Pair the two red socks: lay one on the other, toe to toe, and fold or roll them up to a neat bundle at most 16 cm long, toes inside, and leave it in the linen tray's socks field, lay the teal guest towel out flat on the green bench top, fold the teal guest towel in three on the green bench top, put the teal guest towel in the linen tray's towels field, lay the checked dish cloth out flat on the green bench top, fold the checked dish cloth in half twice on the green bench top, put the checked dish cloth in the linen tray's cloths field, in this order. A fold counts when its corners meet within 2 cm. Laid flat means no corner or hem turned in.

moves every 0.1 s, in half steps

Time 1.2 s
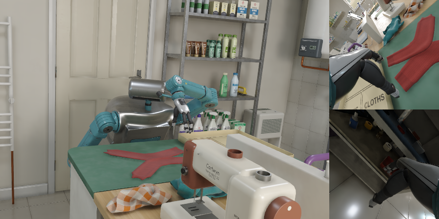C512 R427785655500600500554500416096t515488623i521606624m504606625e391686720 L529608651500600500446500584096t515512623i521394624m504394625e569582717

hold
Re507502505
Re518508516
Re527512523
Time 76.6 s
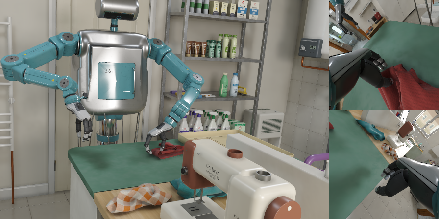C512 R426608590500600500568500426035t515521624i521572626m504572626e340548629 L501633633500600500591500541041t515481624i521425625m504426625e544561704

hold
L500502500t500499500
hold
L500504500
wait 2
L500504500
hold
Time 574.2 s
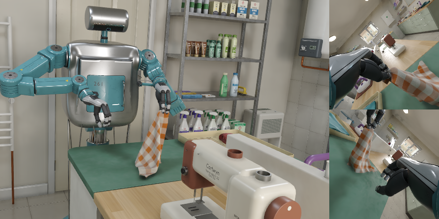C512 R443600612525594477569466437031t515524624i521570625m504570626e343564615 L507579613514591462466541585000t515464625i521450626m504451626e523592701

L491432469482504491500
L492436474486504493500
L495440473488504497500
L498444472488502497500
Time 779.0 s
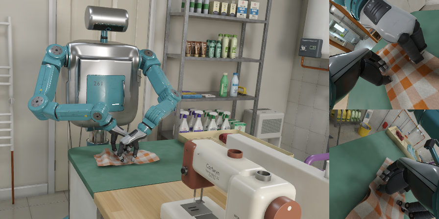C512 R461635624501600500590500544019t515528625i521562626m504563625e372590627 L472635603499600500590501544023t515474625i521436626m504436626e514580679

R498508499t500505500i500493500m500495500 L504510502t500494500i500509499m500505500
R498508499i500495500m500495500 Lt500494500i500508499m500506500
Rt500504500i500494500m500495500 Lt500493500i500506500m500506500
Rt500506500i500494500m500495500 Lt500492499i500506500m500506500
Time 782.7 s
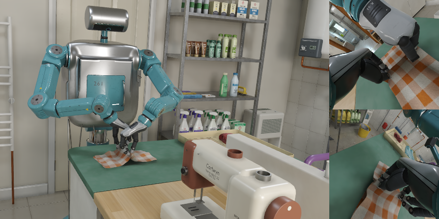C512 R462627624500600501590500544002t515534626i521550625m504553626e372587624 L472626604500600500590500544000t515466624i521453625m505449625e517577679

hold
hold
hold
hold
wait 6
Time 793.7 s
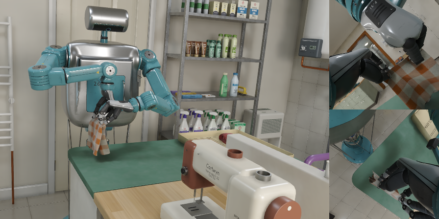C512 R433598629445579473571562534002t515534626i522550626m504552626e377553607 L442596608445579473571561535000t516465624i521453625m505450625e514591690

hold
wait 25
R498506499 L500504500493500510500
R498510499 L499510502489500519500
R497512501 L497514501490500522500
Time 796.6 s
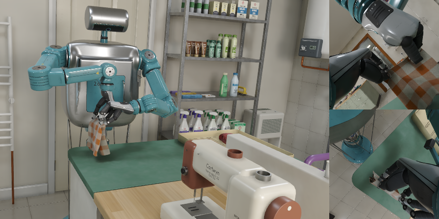C512 R433599629445579473571562534002t515534626i522550626m504552626e377554607 L442597608440574470567567532000t516465624i521453625m505450625e512594692

R499512502 L496512500490500522500
R498512499 L496512500490500522500
R499512497 L497514501489500523500
R497512496 L497514501489500523500
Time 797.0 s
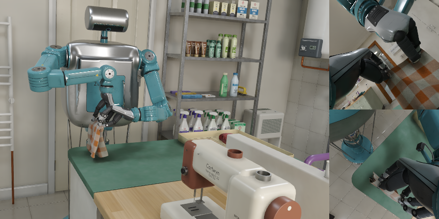C512 R432601629445579473571562534002t515534626i522550626m504552626e377555608 L441599608428560465554580526000t516465624i521453625m505450625e505600696

R496512498 L495512502489500519500
L496506500492500512500
hold
hold
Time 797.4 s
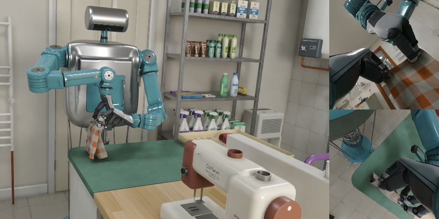C512 R432603629445579473571562534002t515534626i522550626m504552626e376556608 L440600608423551462546586522000t516465624i521453625m505450625e500602698

hold
hold
hold
hold
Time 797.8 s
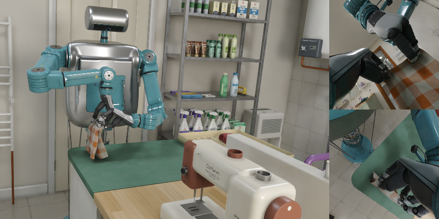C512 R432603629445579473571562534002t515534626i522550626m504552626e376556608 L440600608423551462546586522000t516465624i521453625m505450625e500602698

hold
hold
hold
hold
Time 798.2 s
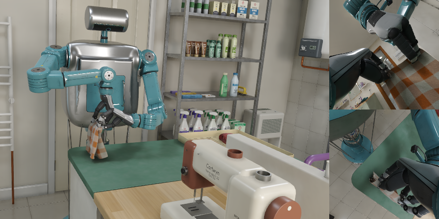C512 R432603629445579473571562534002t515534626i522550626m504552626e376556608 L440600608423551462546586522000t516465624i521453625m505450625e500602698

hold
hold
hold
hold
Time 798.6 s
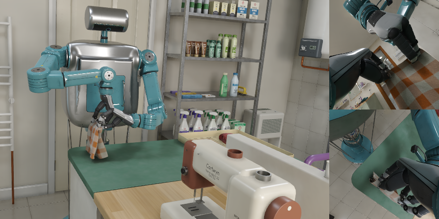C512 R432603629445579473571562534002t515534626i522550626m504552626e376556608 L440600608423551462546586522000t516465624i521453625m505450625e500602698

hold
hold
hold
hold
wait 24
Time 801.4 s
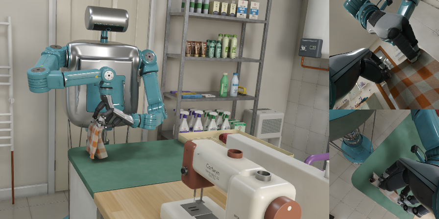C512 R432603629445579473571562534002t515534626i522550626m504552626e376556608 L440600608423551462546586522000t516465624i521453625m505450625e500602698

hold
hold
R502502501 L502502501
R507508503501500503500 L509508504
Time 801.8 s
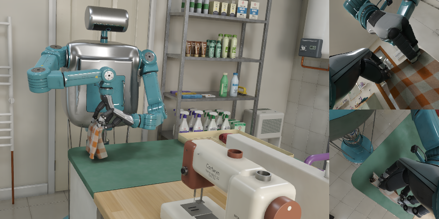C512 R432603629445579473571562534002t515534626i522550626m504552626e376556608 L440601608423551462546586522000t516465624i521453625m505450625e500602698

R513514506 L517514506502500501500
R515514510 L522516506501500503500
R515512510 L522514506
R517510510 L520514510
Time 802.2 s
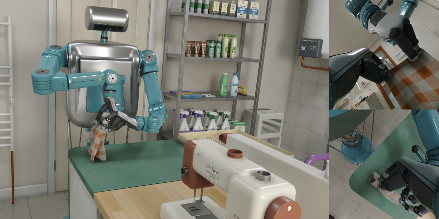C512 R435606631444578473570562535002t515534626i522550626m504552625e380558609 L445604609422550462545586522000t516465624i521453625m505450625e501603700

R520510510 L521512512
R522510510 L522512510
R522508510 L522510510
R523508513 L523510513
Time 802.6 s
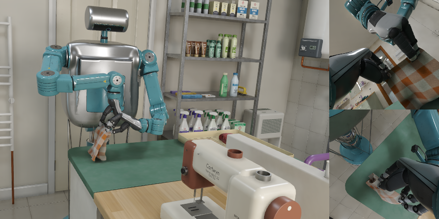C512 R440608633444578473570562535002t515534626i522550626m504552625e384559610 L449606612422550462545586522000t516465624i521453625m505450625e502603702

R523510513 L524508514
R524512514 L525506512501500498500
R525512512 L523506511502500496500
R525512512 L525508512502500496500
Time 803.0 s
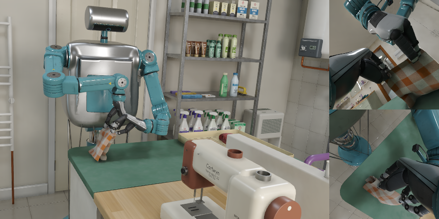C512 R445610635444578473570562535002t515534626i522550626m504552625e390560612 L455608614423552463547585523000t516465624i521453625m505450625e505604705

R527512513 L524512514502500496500e523496513
R529512514 L526512515502500496500
R529510514 L526510515503500495500
R518506509 L515506510
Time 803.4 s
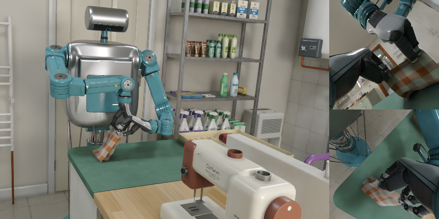C512 R451613638444578473570562535002t515534626i522550626m504552626e396562614 L460610617425555463549583525000t516465624i521453625m505450625e510603708

hold
R498500499501500498500
hold
hold
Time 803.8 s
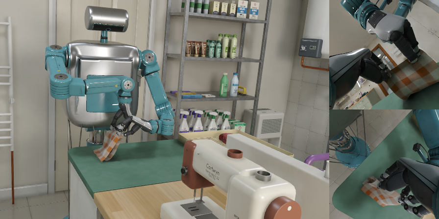C512 R452613638444579474571562535002t515534626i522550626m504552626e396562614 L460610617425555463549583525000t516465624i521453625m505450625e510603708

hold
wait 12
R511508505 L511508505501500498500
R520514510 L520514510502500496500
R523514513 L523516511503500495500
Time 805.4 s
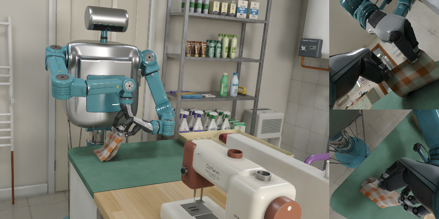C512 R454614639444579474570562535002t515534626i522550626m504552626e398563615 L462612618426556464550583525000t516465624i521453625m505450625e511603709

R521512512 L523516511503500493500
R519514511497500501500 L523516511503500493500
R521516512 L523516511503500495500
R523516513 L523516511503500495500
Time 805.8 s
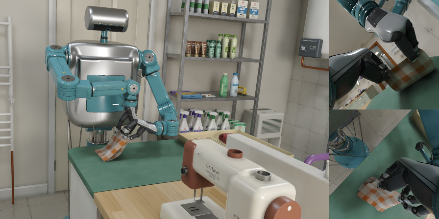C512 R458617642444578473570563534001t515535626i522551626m504552626e403564618 L467615621429560465554580527000t516465624i521453625m505450625e514602711

R523516513 L523516509503500495500
R521516512 L523516509503500493500
R519516511 L523514509503500493500
R519516511500500500500 L521514508503502495500
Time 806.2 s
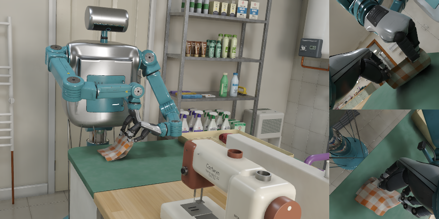C512 R463621644444578473570563534001t514535626i522551626m504552626e408565622 L472619623431565466558576529000t516465624i521453625m505450625e516601713

R519516511499500502500 L519516507503500495500
R519516511 L518516509503500493500
R519516511 L517516510503500493500
R520518510t502517495 L517516510503500493500
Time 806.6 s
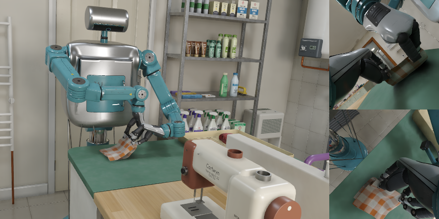C512 R467624646443577472569564534001t514535626i522551626m504552626e412567625 L476623625434568468561573530000t516465624i521453625m505450625e518600714

R522518510 L517518510503500493500
R523518509 L520518510503500493500
R523518509e522498519 L521518508503500495500
R522518510 L521518508503500493500
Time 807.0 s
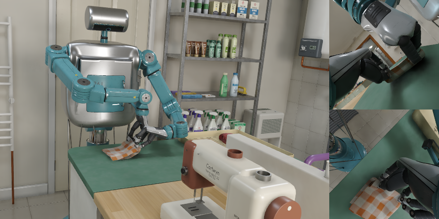C512 R472628648443577473569564534001t514535626i522551626m504552626e416567629 L481627627438572470565569532000t516465624i521453625m505450625e520599715

R522516510 L521518508503500493500
R521518512500500500500 L520520510503500493500
R519516511 L520520510503500493500
R513508506 L513512506
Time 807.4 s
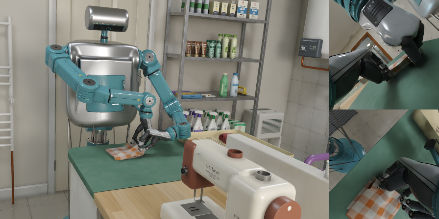C512 R476632650442577473569564534001t514535626i522551626m504552626e421568634 L485631629442576471568565533000t516465624i521453625m505450625e521598716

hold
R500500500
hold
hold
hold
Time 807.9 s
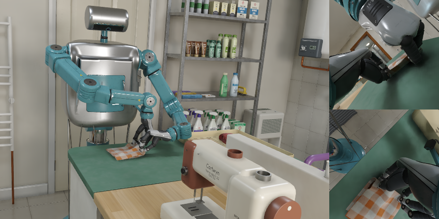C512 R477632651443577472569564534001t514535626i522551626m504552626e421568635 L486631629442577472569564534000t516465624i521453625m505450625e521598716

hold
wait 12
R496494498498500504500 L498492499502500496500
R495490497497500507500 L494484499503500495500
R493486497494500508500 L491478500503500493500
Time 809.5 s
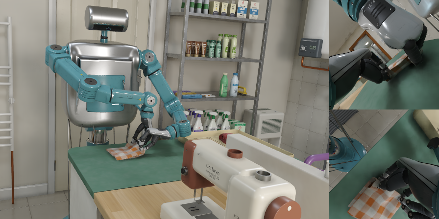C512 R476631650441575472568566533001t514535626i522551626m504552626e422567635 L485630629444578472570563534000t516465624i521452625m505450625e522598716

R490486497495500506500 L489476499503500493500
R490484497497500507500 L487476498503500493500e516490503
R489484495497500507500 L487478498503500493500
R489482495497500507500 L488478497503500493500
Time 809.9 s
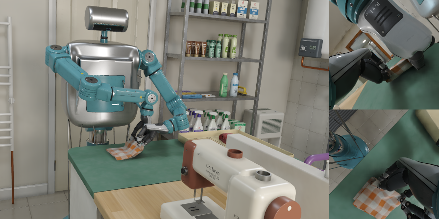C512 R474627649437571469564571531001t514535626i522550626m504552626e423566634 L483624629449582475574557536000t516465624i521452625m505450625e525596717

R487482494497500505500 L487476496503500495500
R487480494497500505500 L486476493504500495500
R487478494497500505500 L483478490505500494500
R486476493497500505500 L481478489503500493500
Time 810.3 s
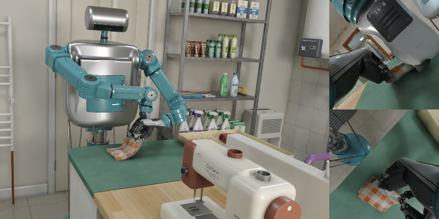C512 R471622648434568467561574530001t514535626i522550626m504552626e422564633 L479620627453585477577552538000t516465624i521452625m505450625e527594715

R484478492 L483480490503500495500
R489486495 L490486493502500496500
hold
hold
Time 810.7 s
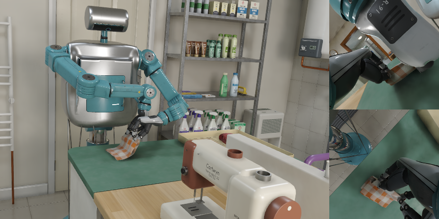C512 R469620647433567467560574529001t514535626i522550626m504552626e421563631 L478617626455587478578550538000t516465624i521452625m505450625e527593713

R499500502499500502500
hold
R500500500
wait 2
B500503500
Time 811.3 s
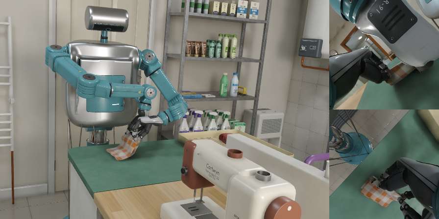C512 R469620647433566467560575529001t514535626i522550626m504552626e421563631 L478617626455587478578550538000t516465624i521452625m505450625e527593713

B500510500
B499520500
B499529501
B499537501
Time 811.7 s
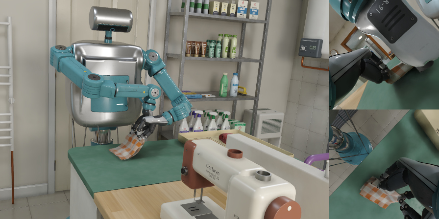C512 R476620651433567467560575529001t514535626i522550626m504552626e428563635 L485617630455587478578550539000t516465624i521452625m505450625e534593717

B499545501
B498551500
B498557501
B498561501
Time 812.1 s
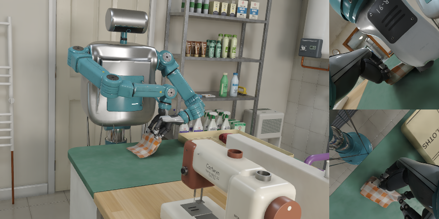C512 R496620661433566467560575529001t514535626i522550626m504552626e448563645 L505617640455587478578550539000t516465624i521452625m505450625e554593727

B498564501
B498566501
B498568501
B498567501
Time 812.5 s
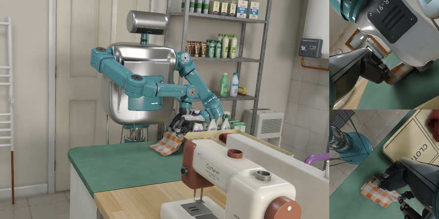C512 R519620673433566467560575529001t514535626i522550626m504552626e475563658 L528617652455587478577550539000t516465624i521452625m505450625e581593741

B498565501
B499562501
B499558501
B498553501
